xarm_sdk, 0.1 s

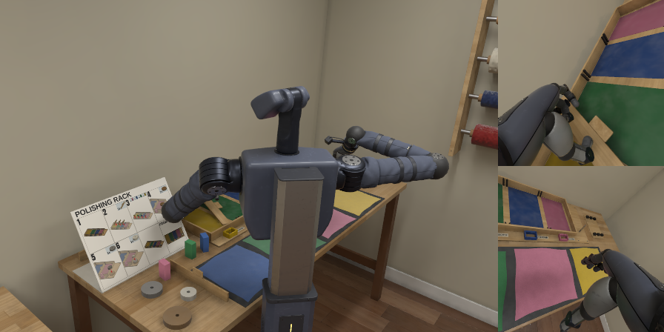R 420 -321 287, 0 0 -100, 100 0 0, 96, tips 15 -12 123, 21 106 124, 4 106 125, -13 107 122, -28 104 102. L 641 179 79, 12 2 -99, -99 -4 -12, 37, tips 15 -11 113, 16 -82 114, 6 -43 74, -10 -41 66, -21 -39 59. Base. Camera -1253 326 1009, 91 -14 -38, -14 -99 4
right.set_servo_cartesian([419.9, -320.9, 287.1, -180.0, 0.0, 90.0])
right.set_gripper_position(850)
right.move_thumb(15.0, -12.0, 123.1)
right.move_index(21.1, 105.6, 124.2)
right.move_middle(4.0, 106.2, 125.3)
right.move_ring(-12.5, 106.7, 121.6)
right.move_little(-28.2, 104.4, 102.2)
left.set_servo_cartesian([640.9, 179.5, 78.5, -173.0, 0.8, -87.4])
left.set_gripper_position(325)
left.move_thumb(15.3, -11.2, 112.6)
left.move_index(15.5, -82.4, 113.8)
left.move_middle(6.1, -43.4, 73.9)
left.move_ring(-9.6, -40.7, 65.7)
left.move_little(-21.3, -39.3, 59.4)
base.move(0.0, 0.0, 0.0)

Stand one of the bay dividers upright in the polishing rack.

right.set_servo_cartesian([419.9, -320.8, 287.1, -180.0, 0.0, 90.0])
left.set_servo_cartesian([638.6, 174.2, 80.9, -172.4, 0.6, -78.3])
left.set_gripper_position(327)
left.move_thumb(15.2, -11.1, 112.5)
left.move_index(15.8, -83.0, 113.9)
left.move_middle(6.1, -43.5, 73.7)
left.move_ring(-9.6, -40.8, 64.9)
left.move_little(-21.3, -39.3, 58.8)
